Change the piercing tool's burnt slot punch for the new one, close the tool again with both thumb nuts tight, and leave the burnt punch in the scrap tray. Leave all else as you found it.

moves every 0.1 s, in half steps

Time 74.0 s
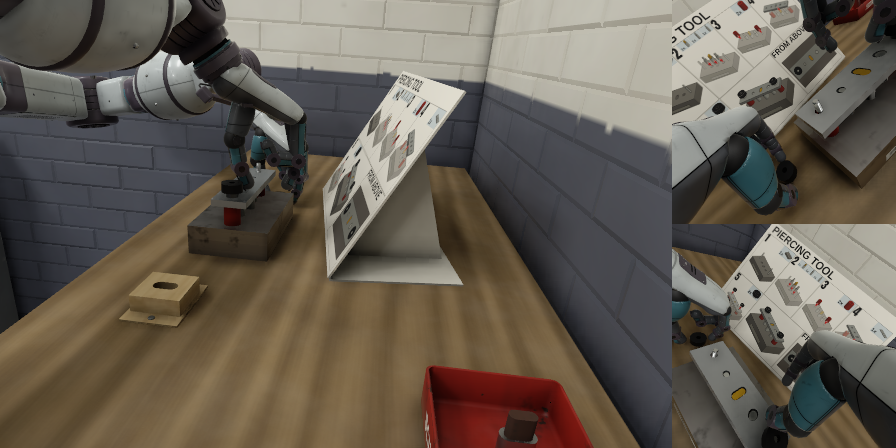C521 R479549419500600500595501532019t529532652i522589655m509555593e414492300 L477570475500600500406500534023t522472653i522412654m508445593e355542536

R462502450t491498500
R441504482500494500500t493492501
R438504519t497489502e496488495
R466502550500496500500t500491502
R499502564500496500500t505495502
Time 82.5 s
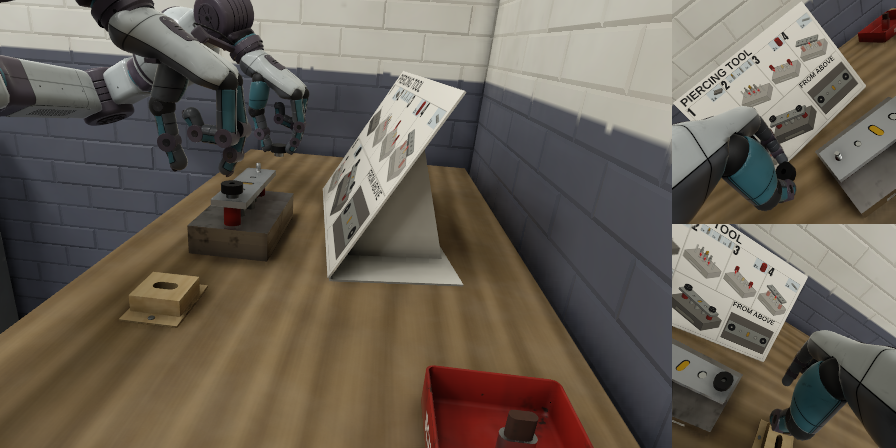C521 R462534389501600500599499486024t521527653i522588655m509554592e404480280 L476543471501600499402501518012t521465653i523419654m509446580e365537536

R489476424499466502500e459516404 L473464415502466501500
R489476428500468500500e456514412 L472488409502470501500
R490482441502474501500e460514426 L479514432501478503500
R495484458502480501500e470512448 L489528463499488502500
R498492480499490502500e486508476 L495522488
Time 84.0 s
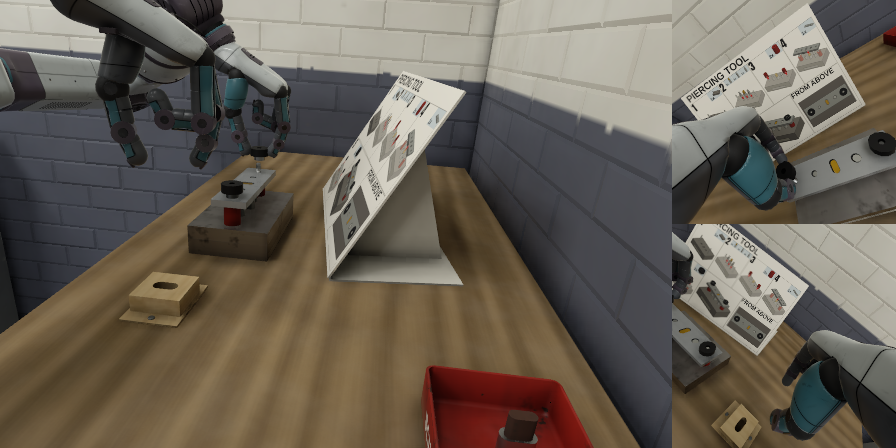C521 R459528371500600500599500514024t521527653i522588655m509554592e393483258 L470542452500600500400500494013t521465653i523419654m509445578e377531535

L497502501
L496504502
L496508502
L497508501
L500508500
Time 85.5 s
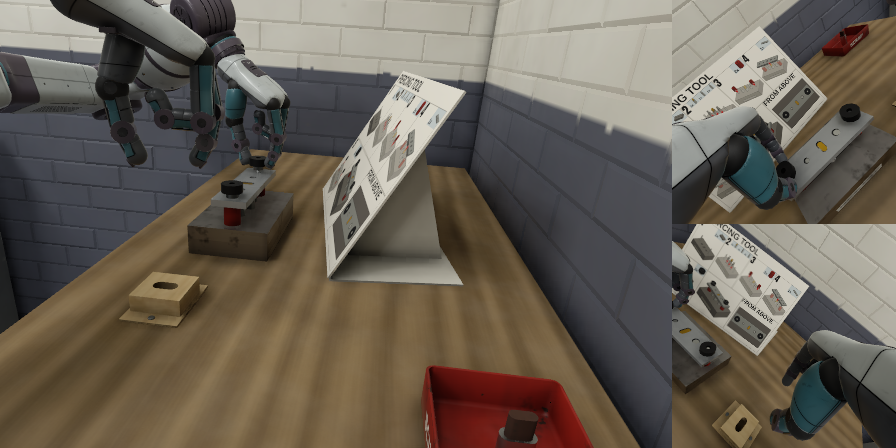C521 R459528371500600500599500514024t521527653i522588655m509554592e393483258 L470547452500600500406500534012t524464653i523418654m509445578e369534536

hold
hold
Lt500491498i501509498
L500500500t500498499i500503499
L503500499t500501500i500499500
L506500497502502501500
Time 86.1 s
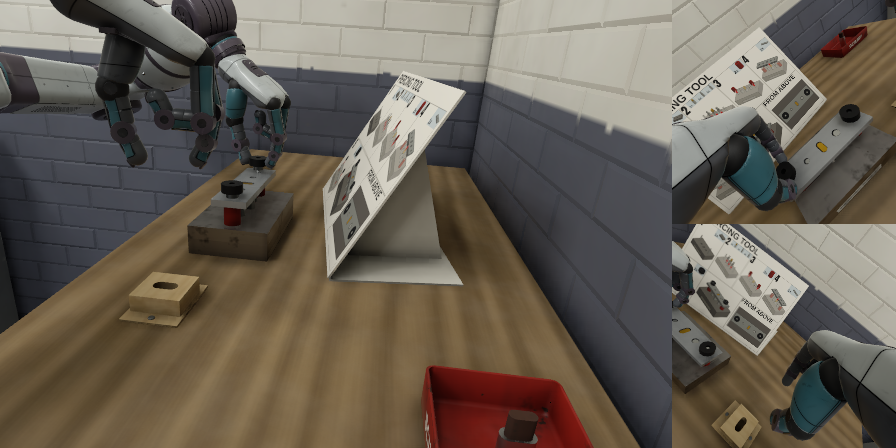C521 R459528371500600500599500514024t521527653i522588655m509554592e393483258 L470547452500600499406501534014t523466653i523418654m509445578e369535536

L509500496t501500500i500499500
L515502497500500500500t501499500i500498500
L533502510500498500500t501500499i500496500
L551502520500496500500t499501499i499495500m500501505
L561504503t497497498i499497500m500502508
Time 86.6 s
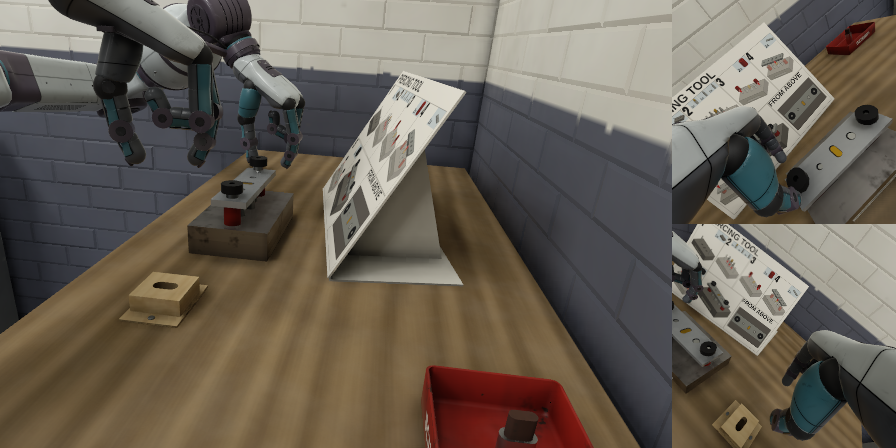C521 R458528371500600500599500514024t521527653i522588655m509554592e393483258 L477547455499600500406499533029t521479654i522413654m509445581e373533535

L558504476498496499500t498492498m500501511
L529500450501496498500t502491499
L493498440501496498500t505493500m500500503
L459498460501496498500i500499500m500500503
R497498501 L441500491499494497500t505502501e462510510
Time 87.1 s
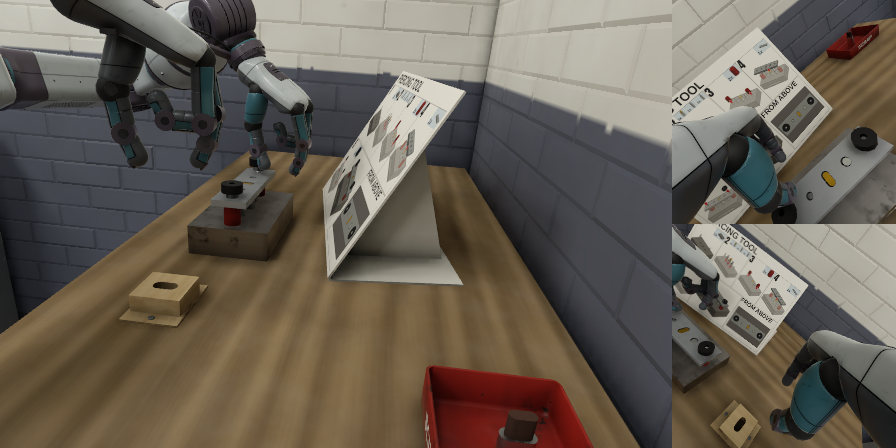C521 R459528371500600500599500514024t521527653i522588655m509554592e393483258 L480547444500600501405499531018t521468652i522412654m509446590e382530533

L449500528t502503501
L470502552499496502500t499507501m500499502
L509502556499496502500t496507501
L543502546500496500500t492504500
L559504514t492497499
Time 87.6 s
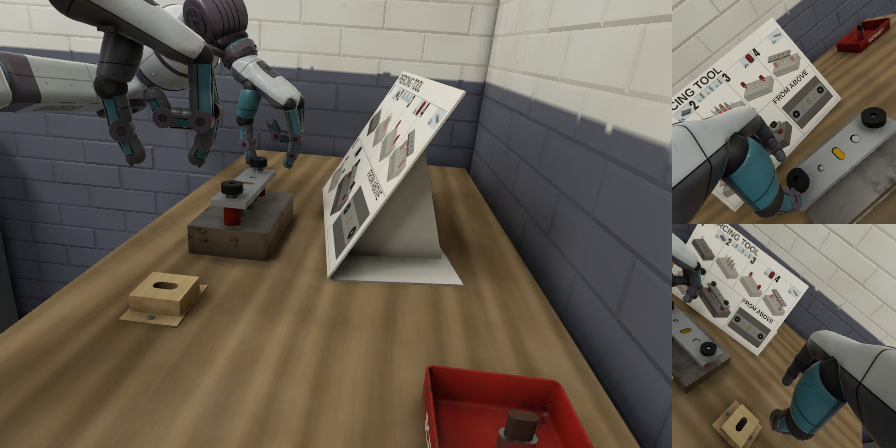C521 R458528371500600500599500514024t521527653i522588655m509554592e393483258 L477547455500600500404500526031t521480654i522411654m509446593e372533535

L559504479500498500500t495492499
L533500452500496500500t499491499
L497498442t503492500
L461498459501496498500t506496500e504490498
L441500486501494498500t507502501
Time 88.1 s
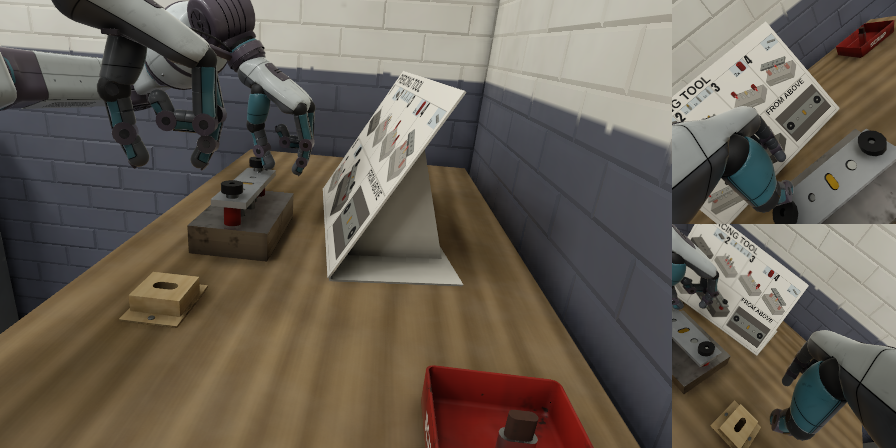C521 R459528371500600500599500514024t521527653i522588655m509554592e393483258 L479547445500600500403500524014t519463651i522411654m509446593e382529533

L446502522500494500500t506506502
L466504550500496500500t502510502
L503502558500496500500t497511502
L538502550t491507501
L558502520499496502500t491500499
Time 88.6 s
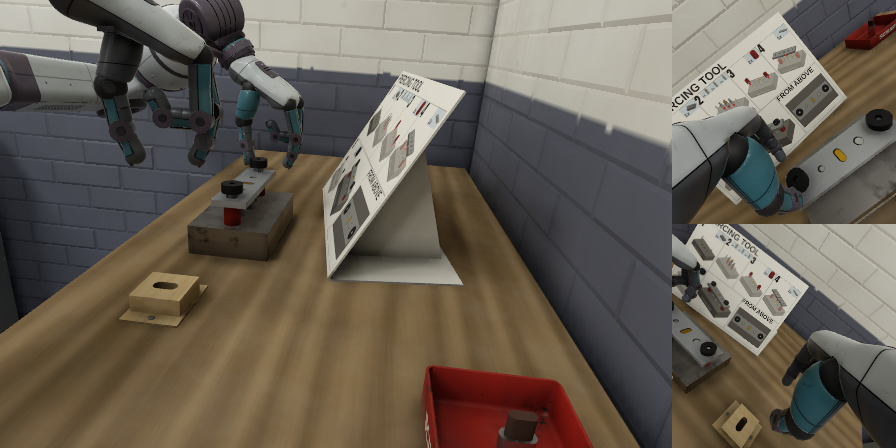C521 R458528371500600500599500514024t521527653i522588655m509554592e393483258 L477548456500600500402500520032t522481654i522411654m509446593e373533535

L560502484t494493499
L536502454500496500500t498491499
L504500442501496498500t503491499
L466500455501496498500t508495500e507492500
L442502480501496498500t509501501e472504509
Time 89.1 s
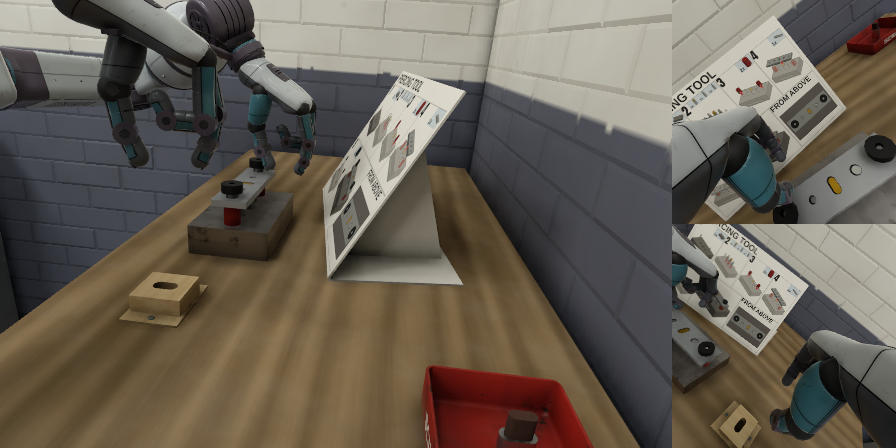C521 R459529371500600500599500514024t521527653i522588655m509554592e393483258 L479548446500600500402500518014t519463651i522411654m509446593e383529533

L442502520500494500500t507506502
L462500549t502510502
L498502559500496500500t498510501
L534502552500496500500t492506500
L558504520500496500500t491499499
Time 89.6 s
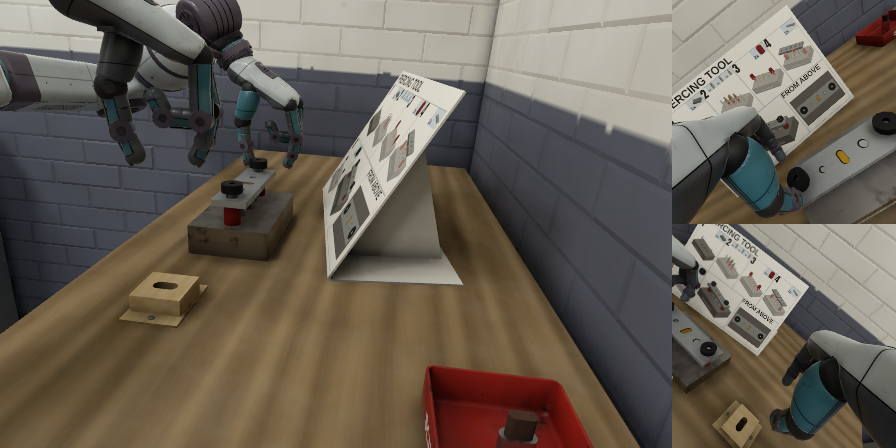C521 R458528371500600500599500514024t521527653i522588655m509554592e393483258 L476548456500600500401500513032t523481654i522411654m509446593e373533535

L562502485500496500500t494494499
L538500455500496500500t498491499
L506500443t504492500
L467500453501496498500t508495501e510490499
L442500476501494498500t508501502e481502505
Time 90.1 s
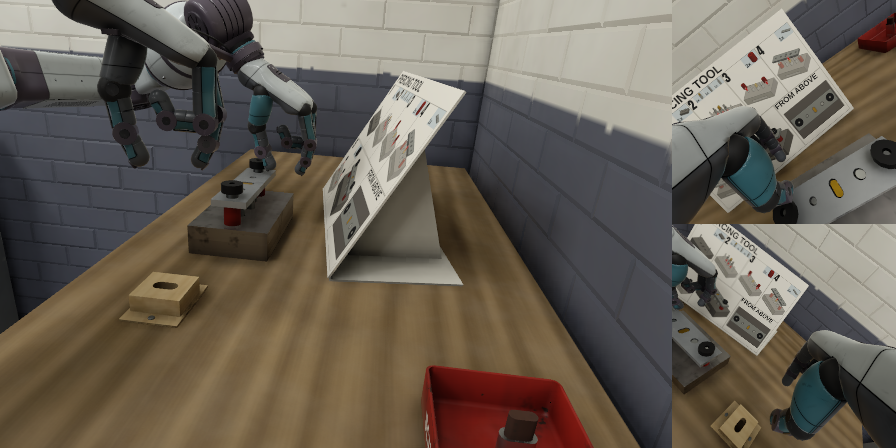C521 R459528371500600500599500514024t521527653i522588655m509554592e393483258 L481548447500600500401500511016t518465652i522411654m509446593e383529533

L441502514t506507502e452518511
L457502546498496499500t501510502e438524510
L492504560499496502500t498509501
L533502554499496502500t494506500
L560502524500496500500t493500499
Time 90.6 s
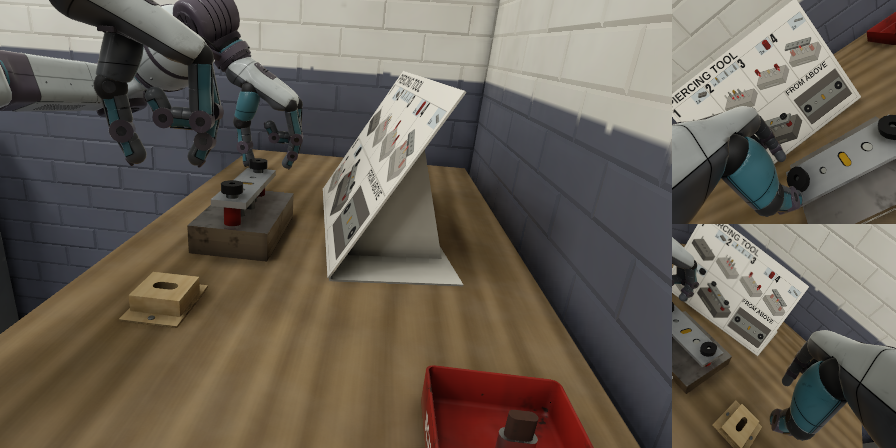C521 R458528371500600500599500514024t521527653i522588655m509554592e393483258 L474548456500600500400500507031t525479654i522411654m509446593e373533535

L566502490500496500500t495495499
L547500456t499491499
L515500435501496498500t504491499
L471500443501496498500t508495500
L437500470501496498500t506500501e480502507
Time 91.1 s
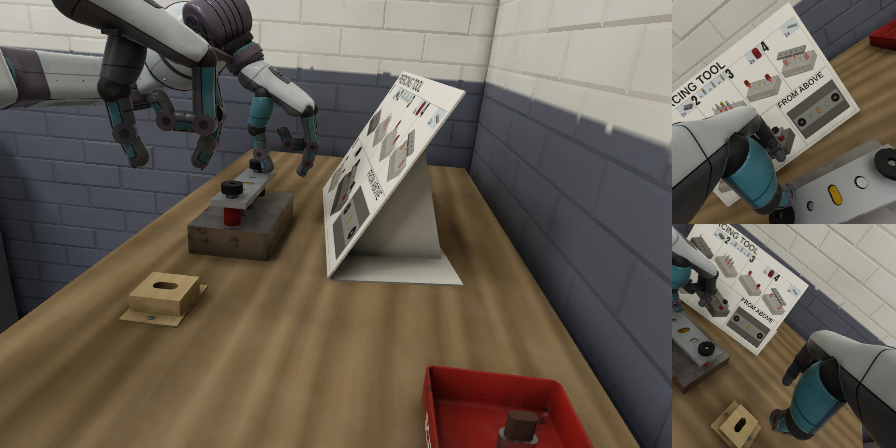C521 R459529371500600500599500514024t521527653i522588655m509554592e393483258 L480549446500600500400500504021t521470652i522411654m509446593e385528533

L435498515500494500500t502502501
L456498551
L496502562499496502500t499502500
L532502556t496500500
L558500527500496500500t496496499
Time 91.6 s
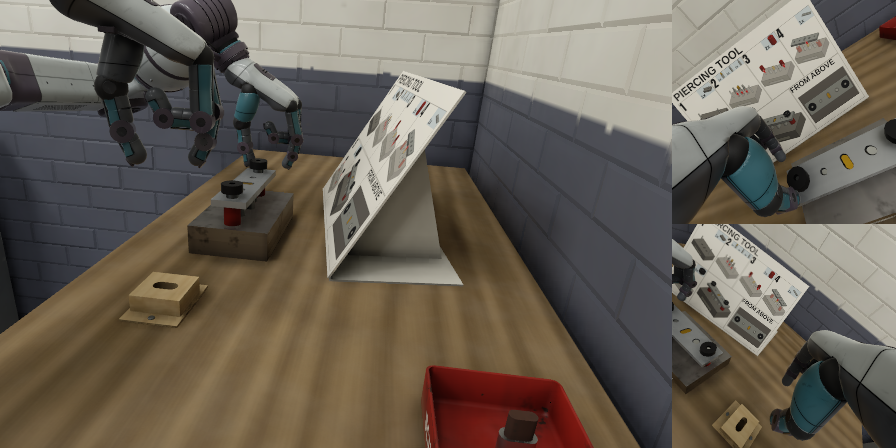C521 R458528371500600500599500514024t521527653i522588655m509554592e393483258 L476548457500600500400500500028t520477654i522411654m509446593e373533535

L566500494
L549500457500496500500t501494499
L518500437t504496500
L475500444501496498500e525480494
L441500470501496498500t504502501
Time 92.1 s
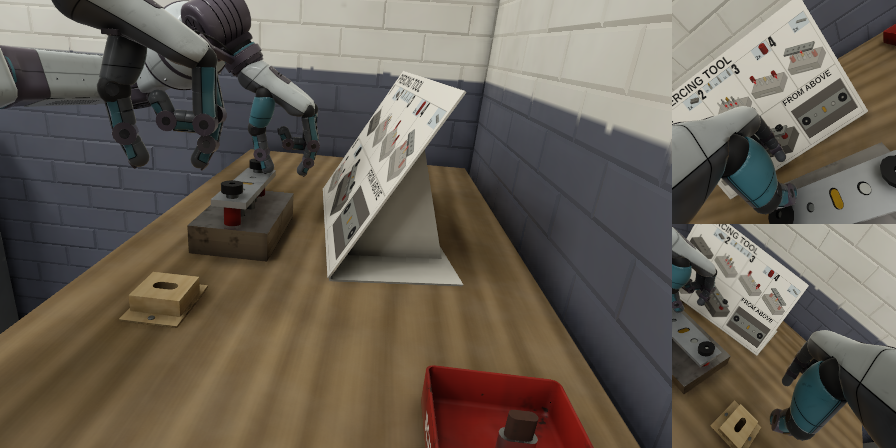C521 R459528371500600500599500514024t521527653i522588655m509554592e393483258 L480549446500600500400500497021t521470653i522411654m509446593e385527533

L430498512501496498500t501502500
L441498542500496500500
L467502536t499502500
L491502516
hold
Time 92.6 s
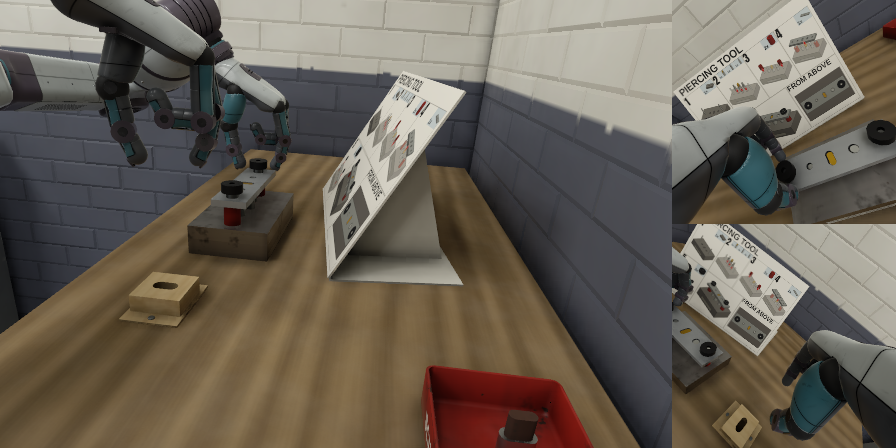C521 R459528371500600500599500514024t521527653i522588655m509554592e393483258 L469549452500600500400500494023t522472653i522411654m509446593e374532535

hold
hold
hold
hold
L501498503
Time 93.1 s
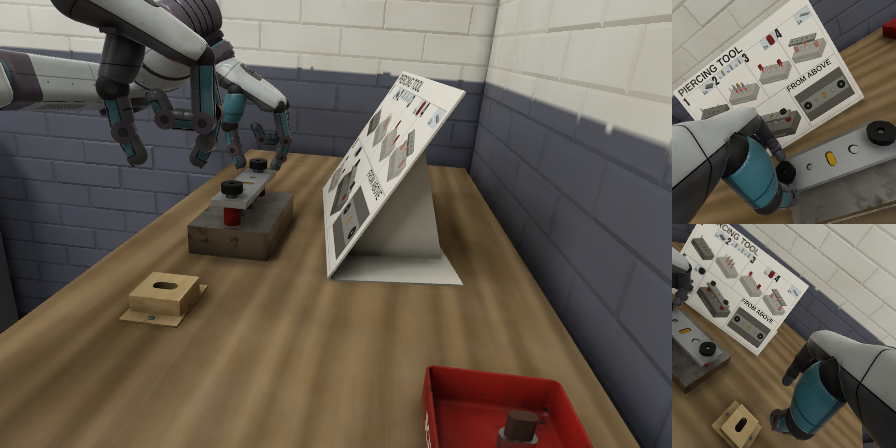C521 R459528371500600500599500514024t521527653i522588655m509554592e393483258 L470549452500600500400500495024t522472653i522411654m509446593e374532535

hold
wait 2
Lt500497500i500502500
Lt499493500i500505500
Lt500490500i501509500
Lt500489500i501511500
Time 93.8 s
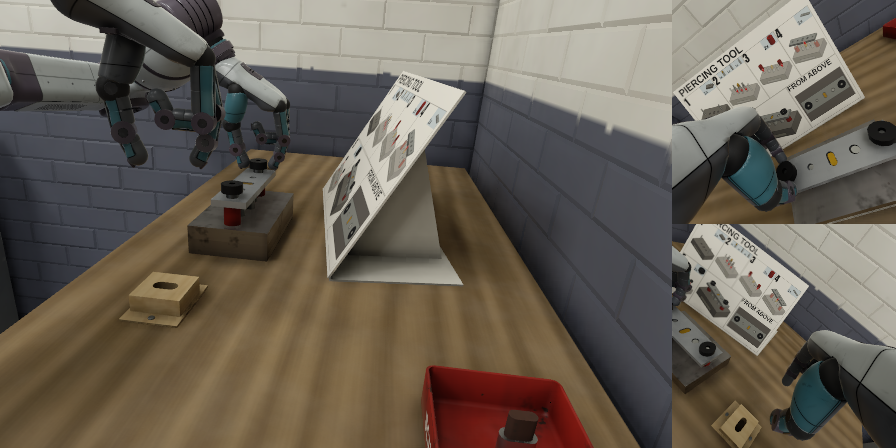C521 R459528371500600500599500514024t521527653i522588655m509554592e393483258 L470548453500600500400500495015t521466653i523417655m509446593e374532535

Lt500501500i500505501
Lt501494498i501505498m500500499
Lt502483494i503515494m500501496
Lt503471490i505525490
L500500500500516500500i504524492m500500496
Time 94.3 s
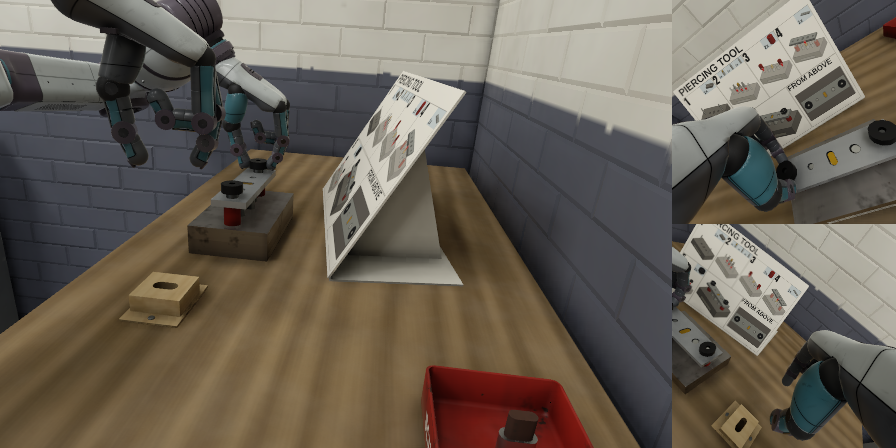C521 R459528371500600500599500514024t521527653i522588655m509554592e393483258 L470549453500600500400500496011t522465653i524419654m509446589e374533535

L501498498500544500500t502472491i503525492m500500496
L501498498500566500500m500500496e466514506
L500500500498572499500i504525491m500500496
L500500500497572501500m500500496
L501500498499572502500
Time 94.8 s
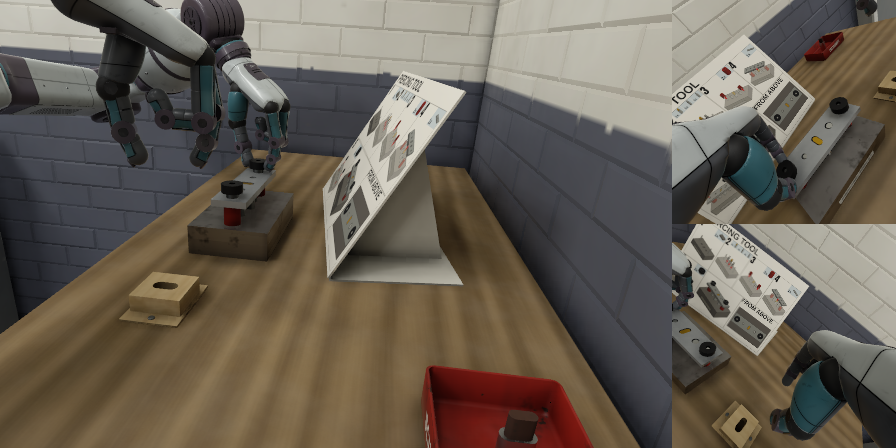C521 R459528371500600500599500514024t521527653i522588655m509554592e393483258 L470548453500600500412500547011t523464653i523418654m509446584e368536536

L499500497499572502500t501474491i505526491m500500496
L499500497499574502500
L500498500499562502500
L502498501499542502500t498474491m500499498
L500500500500530500500e514488499
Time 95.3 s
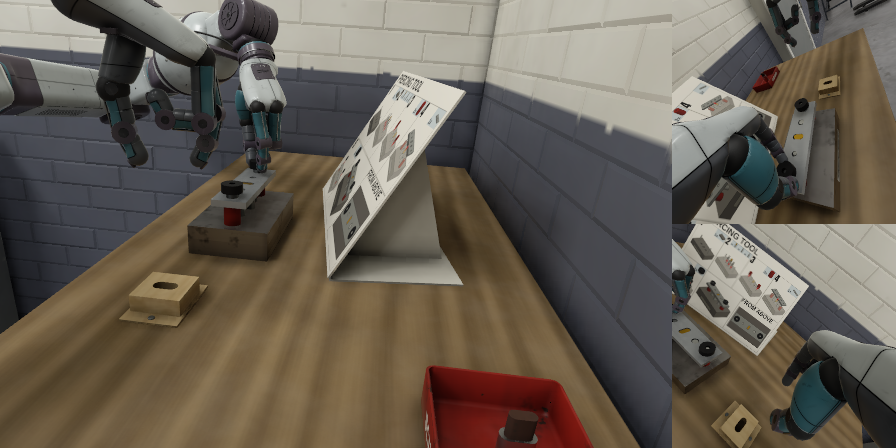C521 R459528371500600500599500514024t521527653i522588655m509554592e393483258 L470548452501600500454501589010t527463652i524419654m509445579e374537534

L500500500502526501500
L500500500501524503500
L500500500500500500500t495476492i504526491m500499500
hold
hold
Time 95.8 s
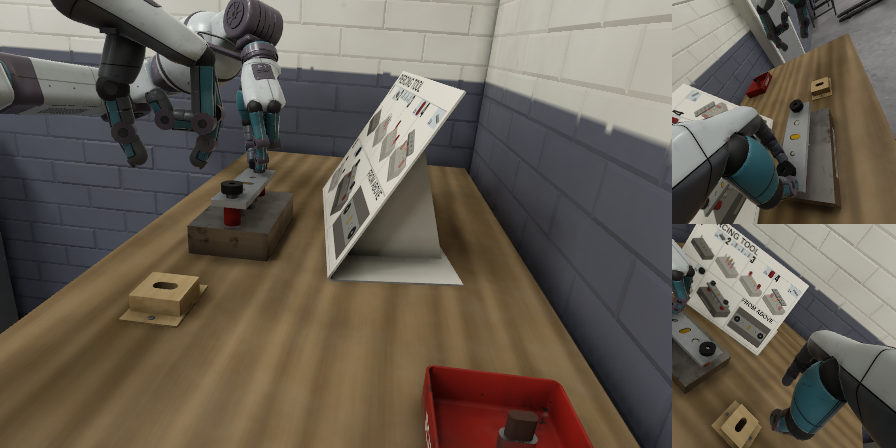C521 R459528371500600500599500514024t521527653i522588655m509554592e393483258 L470548452501600500459501591010t526463653i524419654m509444579e375535534

hold
Lt495476492
Lt494477492i503525491
Lt497489497i501512497
L502498501t501500500i501500500
Lt501501500i501499500
L502496501
L500494500t499501500i500500499
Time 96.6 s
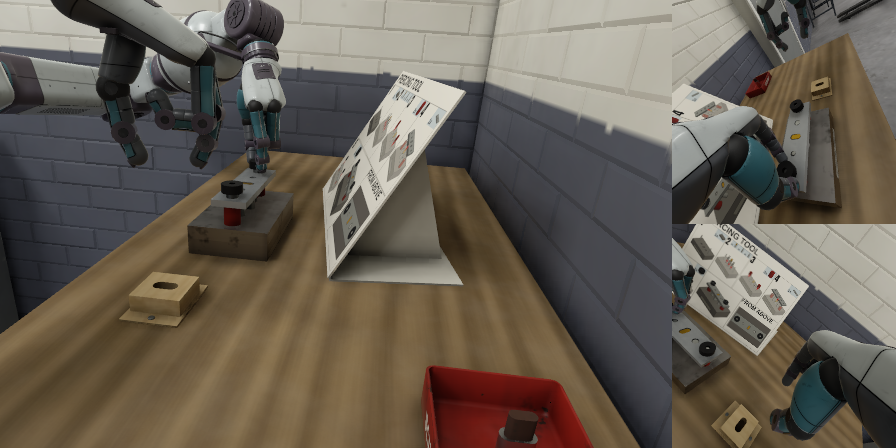C521 R459528371500600500599500514024t521527653i522588655m509554592e393483258 L470548453501600500460500591014t527465653i524417654m509444579e376535534

L498490499t499501500i500499500
L500480500t498506500i499495500m500500501
L500470500t497512500i498489500m500501507
L497466510500494500500t496513500i498488500m500500507
L491466527500484500500t497510500m500500507
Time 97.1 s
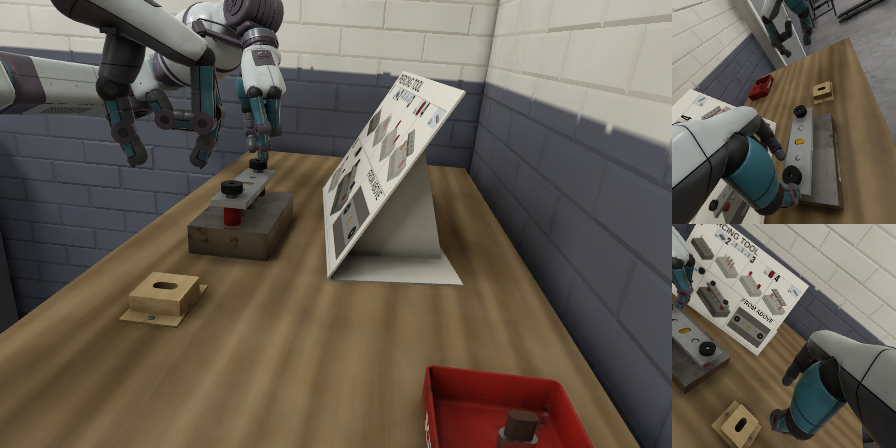C521 R459528371500600500599500514024t521527653i522588655m509554592e393483258 L470542453501600500458501591028t524475653i522407654m509445584e377535534

L486464543500476500500i499497500m500500507
L484458551500470500500t498502500m500501506e472506504
L482454554502468501500m500501505e468504507
L482454554502468501500
L483456553500468500500
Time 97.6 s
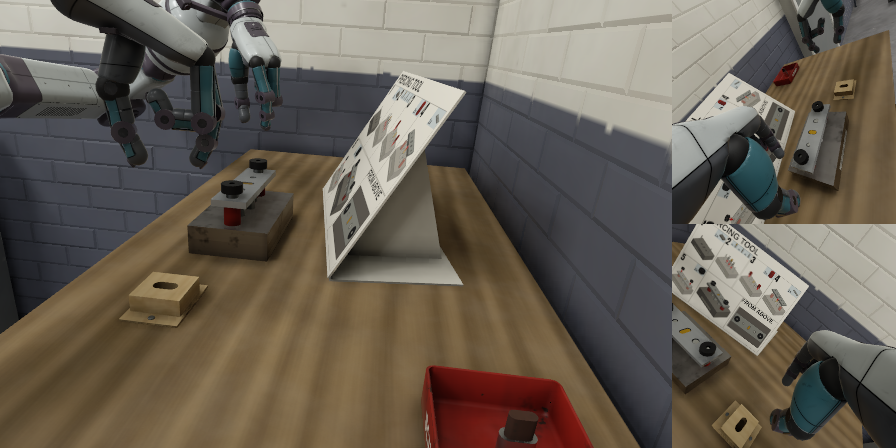C521 R459528371500600500599500514024t521527653i522588655m509554592e393483258 L465531467501600500436500577035t521480653i521404654m509446592e370537535

L484458551500470500500
L486464543502476501500
L490472533502480501500
L494484522502488501500
hold
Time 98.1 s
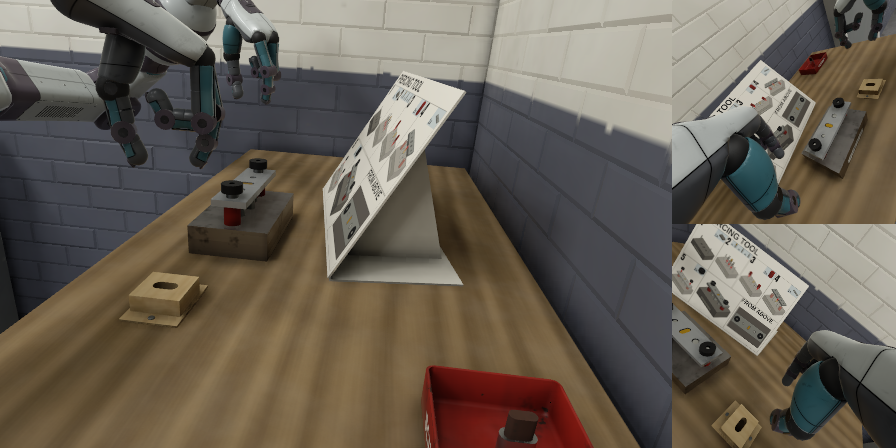C521 R459528371500600500599500514024t521527653i522588655m509554592e393483258 L462522477500600500421500562035t521480653i521404654m509446593e367539536

hold
L501500498500500500500
hold
hold
hold
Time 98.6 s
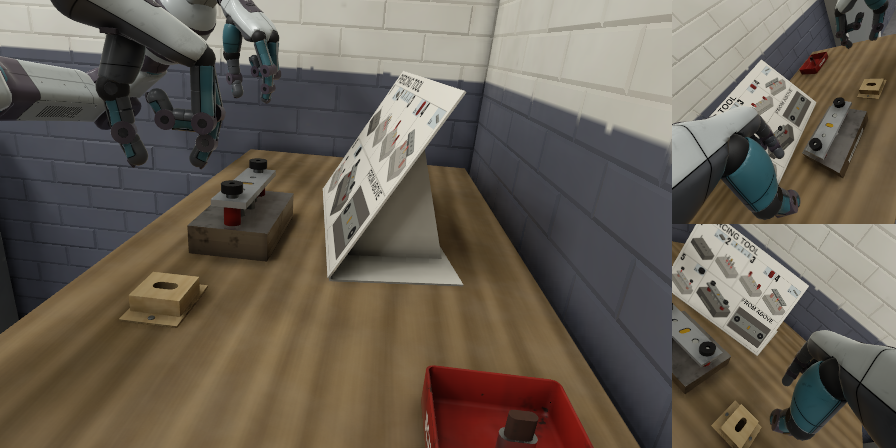C521 R459528371500600500599500514024t521527653i522588655m509554592e393483258 L462522477500600500421500561035t521480653i521404654m509446593e367539536

hold
hold
hold
hold
hold
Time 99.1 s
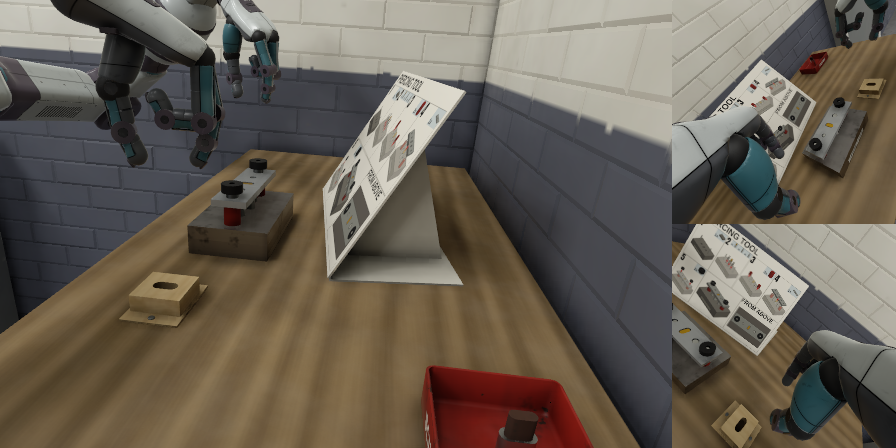C521 R459528371500600500599500514024t521527653i522588655m509554592e393483258 L462522477500600500421500561035t521480653i521404654m509446593e367539536

done
